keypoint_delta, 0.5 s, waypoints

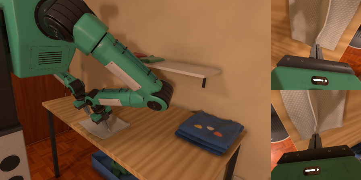R -139 526 908, 27 93 26, 64 -37 67, 3. L -285 524 1072, 25 93 26, -65 36 -67, 3. Base. Camera 584, 1 32 95, 100 -4 0

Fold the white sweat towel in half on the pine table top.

R476514475510495513504496506 L479513478511495512505496505
